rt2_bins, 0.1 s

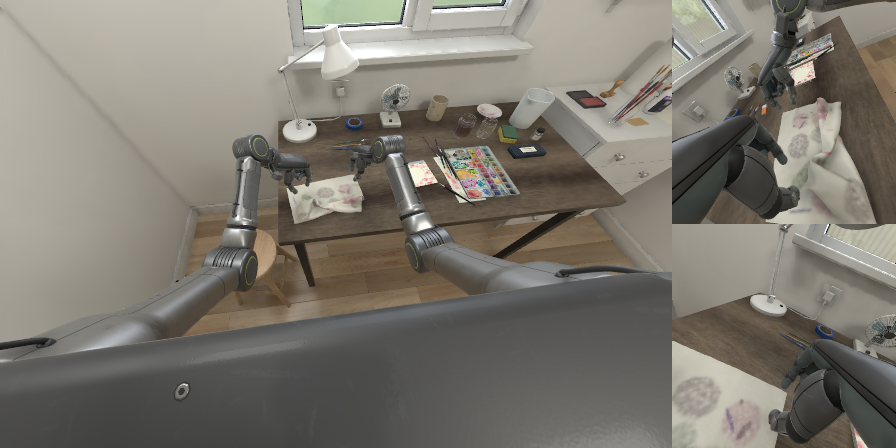R 759 -169 54, -2 22 -98, 100 9 0, 20, tips 18 29 148, 18 83 149, 7 52 88, -12 48 79, -25 46 71. L 688 46 86, -5 -3 -100, -54 84 0, 21, tips 18 -29 148, 18 -83 149, 7 -51 88, -12 -48 79, -26 -46 71. Camera 125 -10 728, 51 -7 -86, -13 -99 0

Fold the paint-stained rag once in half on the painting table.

0 128 128 127 126 128 129 210 128 128 128 128 128 128 128 128 128 128 128 128 128 128 128 134 135 125 121 131 151 208 128 128 128 128 128 128 128 128 128 128 128 128 128 128 128
